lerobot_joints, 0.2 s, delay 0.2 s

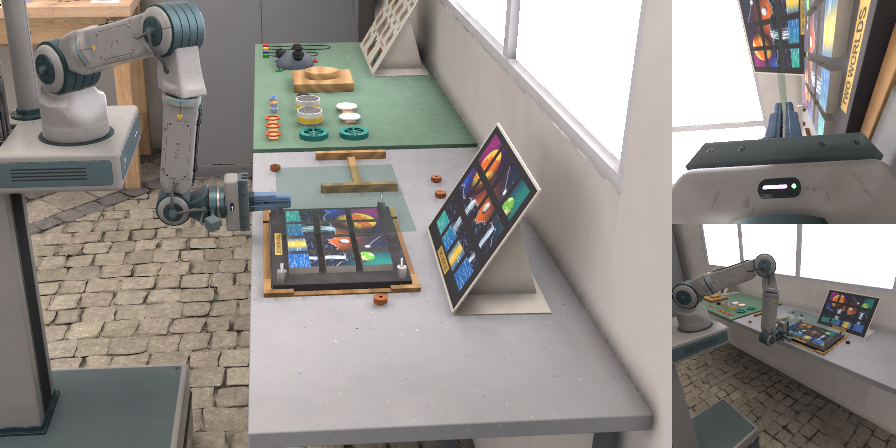R joints 44 65 -5 122 -47 -98 89, 521 -269 89, 100 1 1, 1 0 -100, 4. Torso joints 611. Base. Camera 499 -2001 822, 7 91 -41, 100 -7 0
{"j1.pos": 44.0, "j2.pos": 64.8, "j3.pos": -4.9, "j4.pos": 121.6, "j5.pos": -46.7, "j6.pos": -98.0, "j7.pos": 88.5, "grip.pos": 3, "t1.pos": 611.4, "forward.pos": 0.0, "left.pos": 0.0, "turn_left.pos": 0.0}

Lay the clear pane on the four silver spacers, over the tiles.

{"j1.pos": 48.9, "j2.pos": 67.7, "j3.pos": -7.4, "j4.pos": 113.4, "j5.pos": -51.2, "j6.pos": -97.5, "j7.pos": 93.6, "grip.pos": 0, "t1.pos": 611.5, "forward.pos": 0.1, "left.pos": 0.0, "turn_left.pos": 0.0}
